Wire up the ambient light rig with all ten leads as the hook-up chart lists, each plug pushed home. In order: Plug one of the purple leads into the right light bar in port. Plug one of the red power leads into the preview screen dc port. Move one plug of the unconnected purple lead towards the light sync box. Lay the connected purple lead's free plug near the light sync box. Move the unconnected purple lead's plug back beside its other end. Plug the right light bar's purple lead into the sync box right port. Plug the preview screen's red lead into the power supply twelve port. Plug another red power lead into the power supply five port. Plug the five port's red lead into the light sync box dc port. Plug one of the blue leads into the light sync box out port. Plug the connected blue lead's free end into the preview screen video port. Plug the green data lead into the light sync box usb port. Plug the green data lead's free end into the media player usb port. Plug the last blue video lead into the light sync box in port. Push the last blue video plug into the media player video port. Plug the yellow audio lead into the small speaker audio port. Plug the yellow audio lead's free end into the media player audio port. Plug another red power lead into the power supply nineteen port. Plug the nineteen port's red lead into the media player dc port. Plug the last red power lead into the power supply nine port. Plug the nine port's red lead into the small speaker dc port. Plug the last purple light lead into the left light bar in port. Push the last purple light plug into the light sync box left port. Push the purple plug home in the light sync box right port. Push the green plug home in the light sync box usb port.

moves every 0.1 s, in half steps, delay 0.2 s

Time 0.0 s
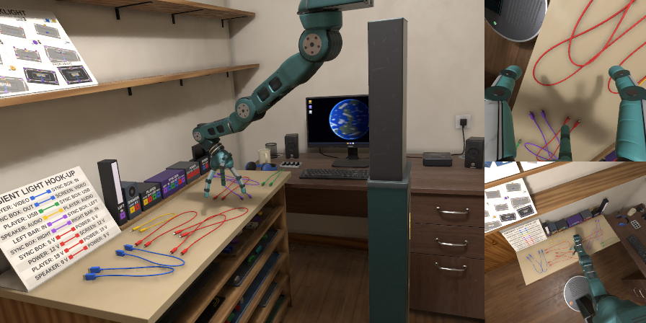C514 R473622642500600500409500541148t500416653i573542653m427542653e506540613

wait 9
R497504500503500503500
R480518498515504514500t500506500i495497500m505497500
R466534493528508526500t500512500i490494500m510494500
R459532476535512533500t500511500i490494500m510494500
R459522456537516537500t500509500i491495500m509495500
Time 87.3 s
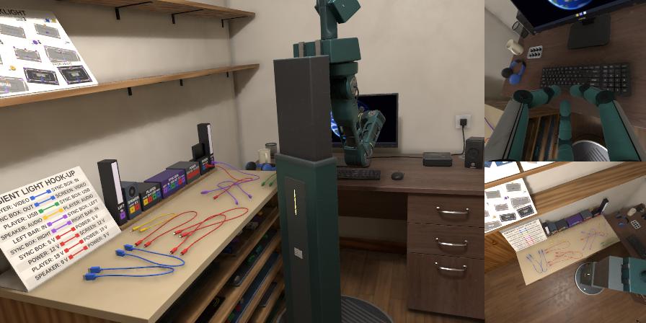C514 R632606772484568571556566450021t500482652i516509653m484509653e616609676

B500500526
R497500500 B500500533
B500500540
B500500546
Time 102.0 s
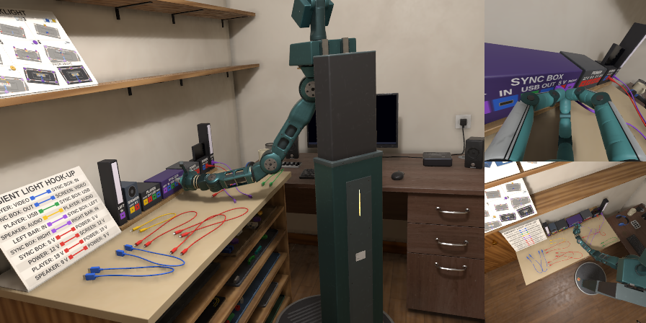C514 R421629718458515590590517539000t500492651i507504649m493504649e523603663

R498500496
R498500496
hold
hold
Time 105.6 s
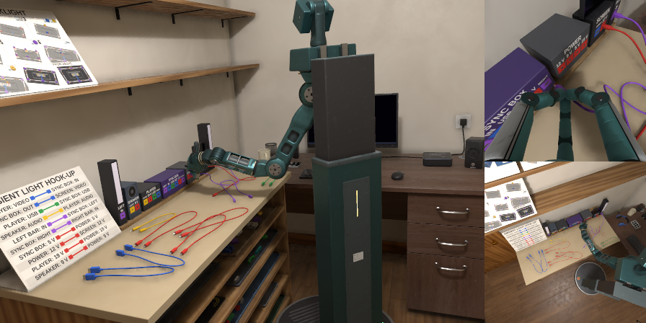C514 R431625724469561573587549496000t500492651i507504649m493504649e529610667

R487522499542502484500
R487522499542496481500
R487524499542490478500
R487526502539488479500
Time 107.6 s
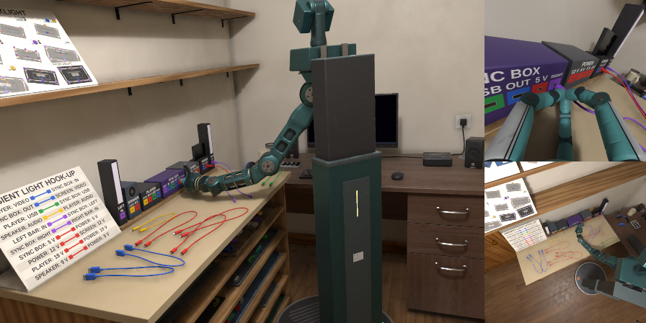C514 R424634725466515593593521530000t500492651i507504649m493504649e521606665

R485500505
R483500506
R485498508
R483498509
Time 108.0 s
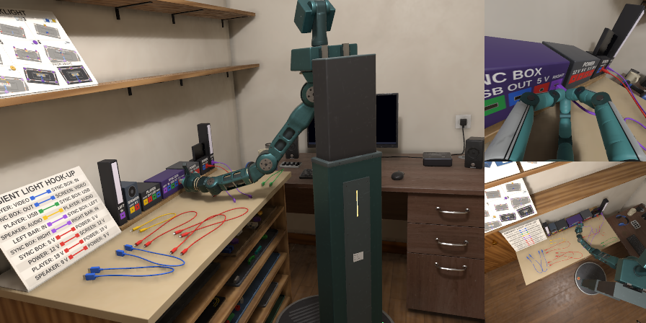C514 R423634725467515593593521530000t500492651i508504649m493504649e518604666

R484498512t500494503
R497502503500500500500t500490504
Rt500486505
R497504503t500491503
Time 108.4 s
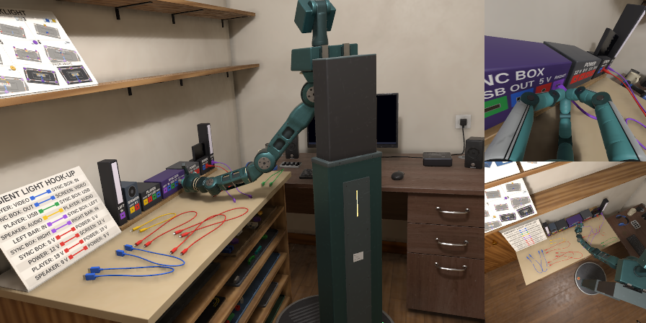C514 R422634725467515593593521530002t500490652i508504649m492504649e517602666

Rt500501500
Rt500507498
hold
hold
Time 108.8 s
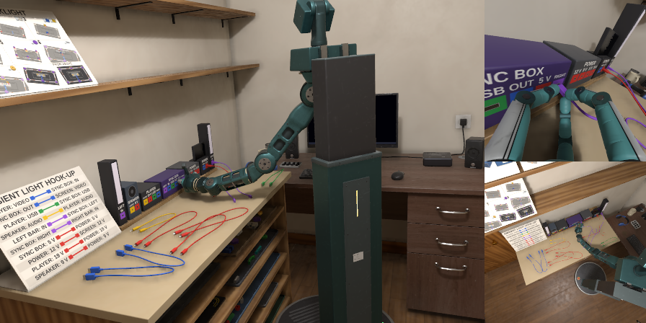C514 R423634725467515593593521530007t500482655i507504649m492504649e517603666

R497498503
R497494503
R494496503
R493496505
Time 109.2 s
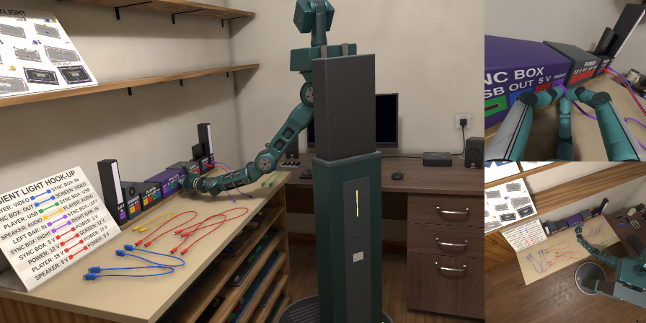C514 R423634725467515593593521530004t500486653i507504649m492504649e518603666

R489496506
R486496506
R483496506
R481496509
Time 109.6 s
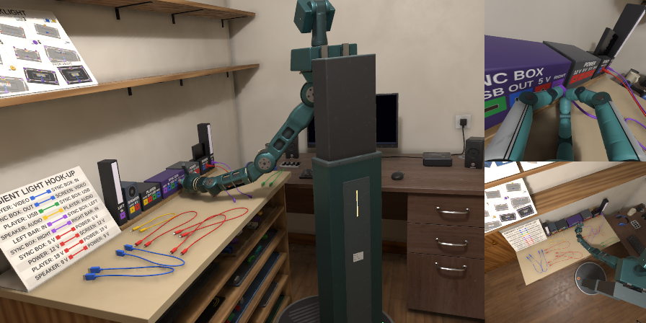C514 R423634725467515593593521529004t500487653i508504649m492504649e517603666

R478496509t500502499
R479498511
R496504502500500500500
Rt500503498
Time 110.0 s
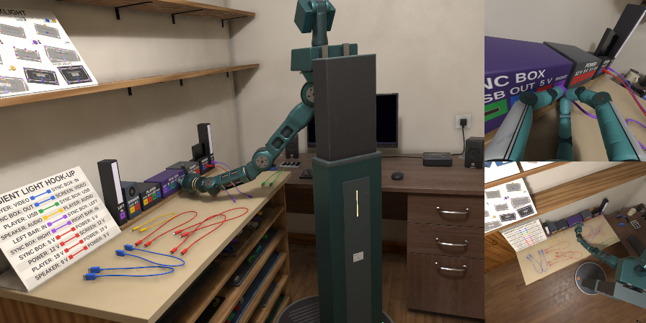C514 R422634726468515593594521529004t500487653i508504649m492504649e515601667

hold
Rt500503498
hold
hold
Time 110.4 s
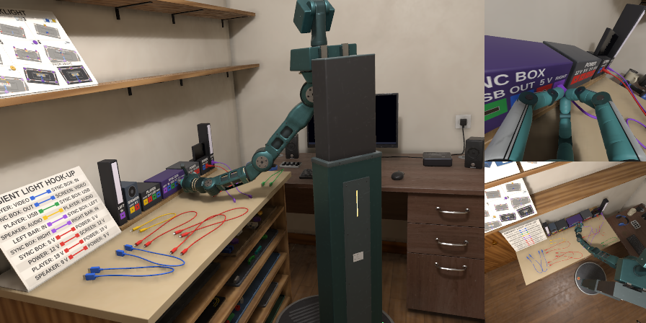C514 R422634726468515594594521528003t500489652i508504649m493504649e515601666

Rt500495501i499500500m501500500
R494500500t500491501i510506504m490506504
R498498490t500490501i512507505m488507505
R505494477497500500500t500496500i512507505m487507505
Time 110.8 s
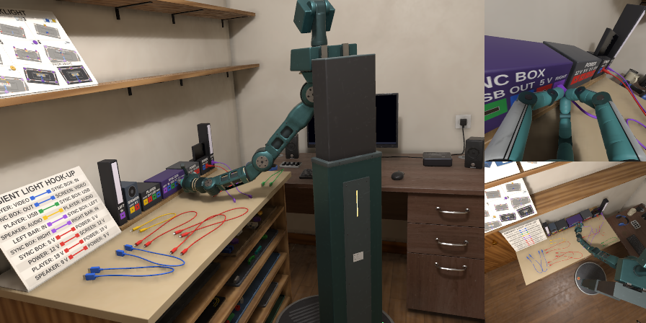C514 R422634726468515594594521529004t500487652i508505649m492504649e515601666

R514488467487500505500i504502502m496503502
R516480465481500509500t500502500i499499499m501499499
R507490498492498509500i497498499
R494508536510496504500m503498499
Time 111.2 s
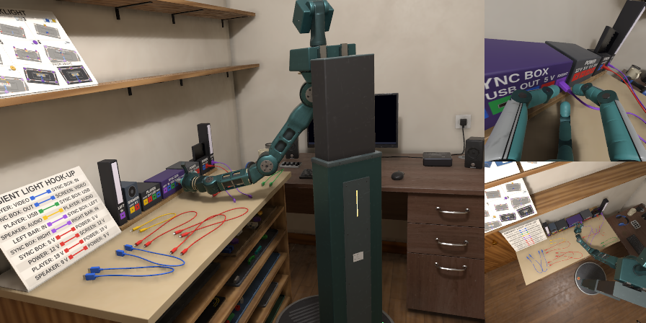C514 R423633721468520592593525527026t500480652i519511654m481511654e519605664

R497512538506488505500
R512498514489478512500
R532486494478472515500
R546480485472466512500
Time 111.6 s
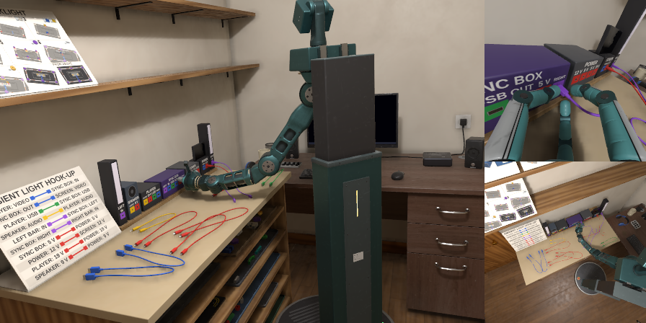C514 R423633725461519590590529533021t500482652i516509653m484509653e521606666

R552480482469460507500
R553482484469458501500
R555486485469458496500
R555488485471458490500
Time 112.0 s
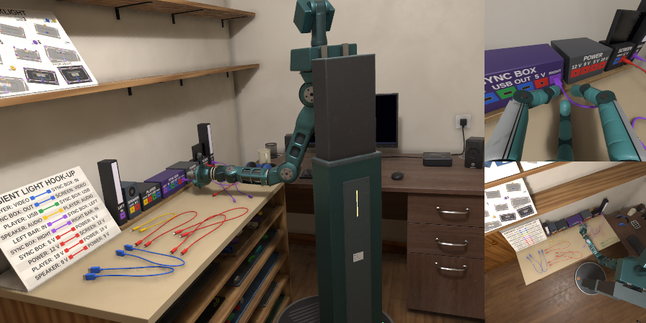C514 R432630722437533571576544547020t500482652i516509653m484509653e541616666

R556492484474456487500
R555496485475456483500
R550500487476454478500
R548502487478452474500
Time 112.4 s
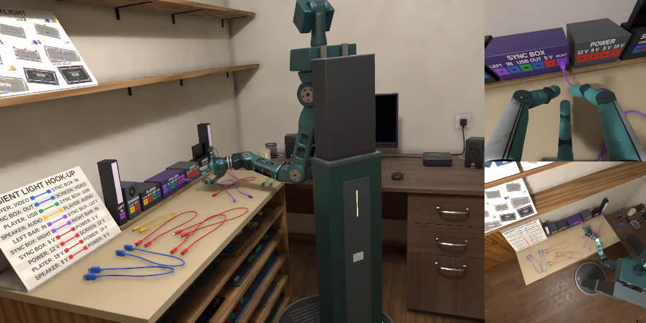C514 R444628717423551539563550559020t500482652i516509653m484509653e552619667

R546504488478448471500
R541508488476444464500
R535510491473442461500
R527512495469444457500
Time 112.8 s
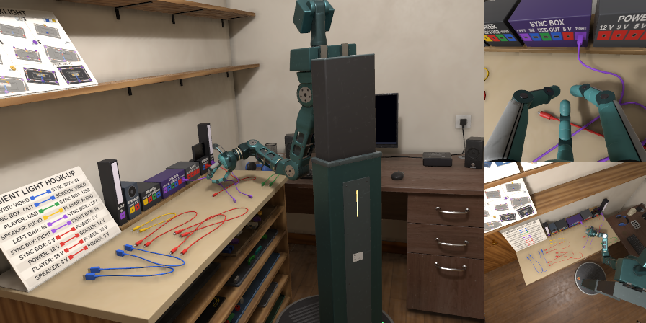C514 R455630713428569501548550572020t500482652i516509653m484509653e550617676

R517514496464452456500
R507512498462466459500
R503512497463480466500
R501506496478490480500
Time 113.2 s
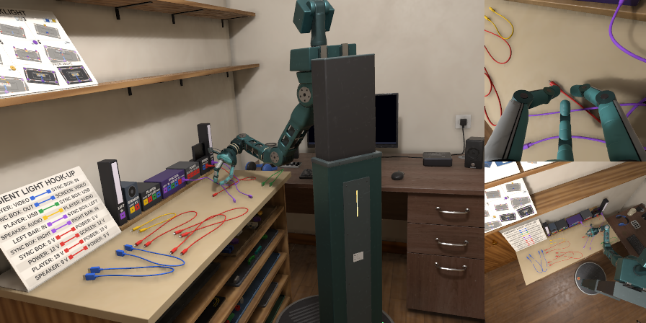C514 R461633710458581460536555575020t500482652i516509653m484509653e536605695

hold
R500500500
hold
R497502497
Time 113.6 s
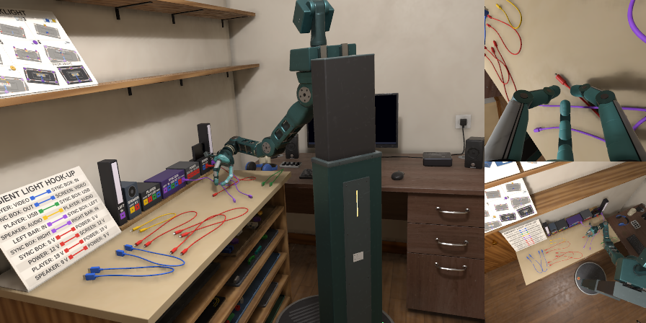C514 R462634709471579446538561570020t500482652i516509653m484509653e529595703

R489516479500502500500
R483532460501504501500
R484538461501504501500
R492536476501504501500
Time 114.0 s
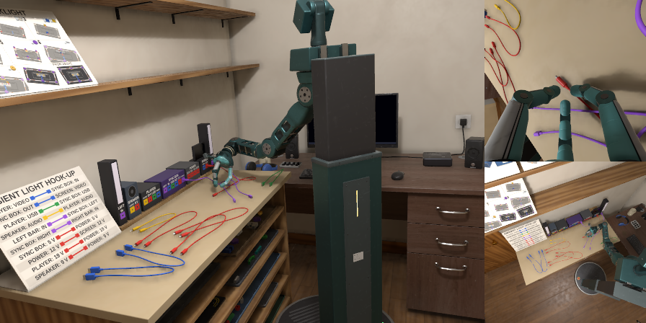C514 R460637706471580447539561569020t500482652i516509653m484509653e529596701

R497526492
R500514497
R500508500
hold
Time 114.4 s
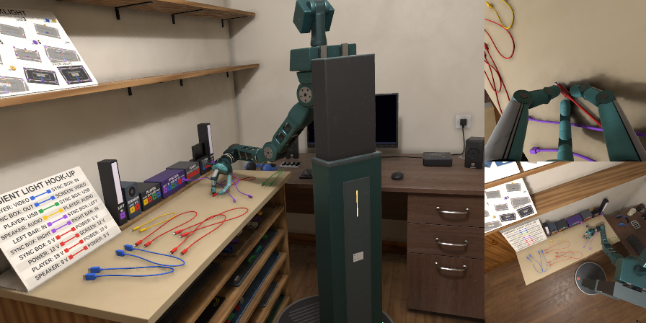C514 R458643702469580448540560569019t500482652i515509652m485509652e529600697

hold
Ri491495499m508495499
Ri485491491m515491491
Ri487492492m513492492
Ri490495493m510494493
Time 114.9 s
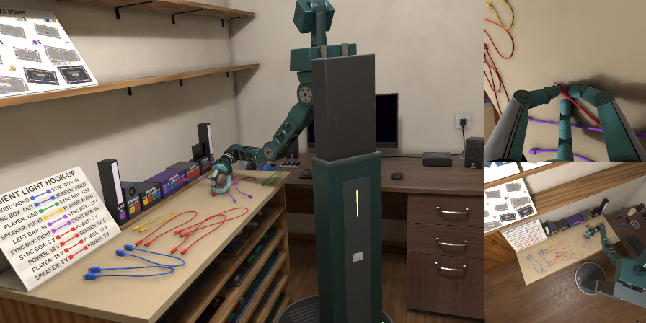C514 R458643702469580448540560569013t500482652i511506652m489506652e529600697

Rm509495495
Ri492495495
hold
hold
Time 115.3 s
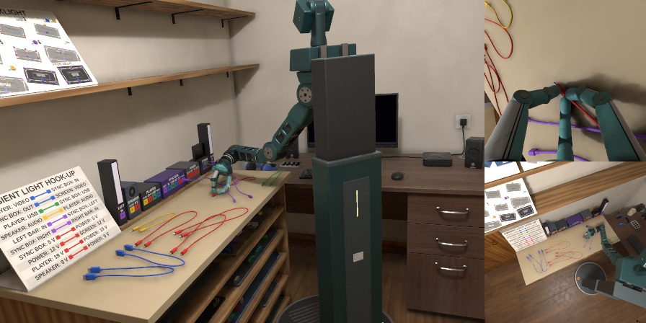C514 R458644701469580448540560569009t500482652i508505649m492505649e529600697

Rm508496495
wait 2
R500490500
R500478500
R500458500
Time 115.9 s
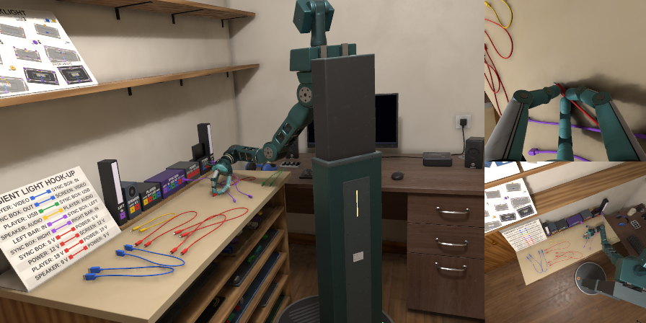C514 R458644701469580448540560569009t500482652i508505649m492505649e529600697

R497442500
R497432500
R500436500
R500460500
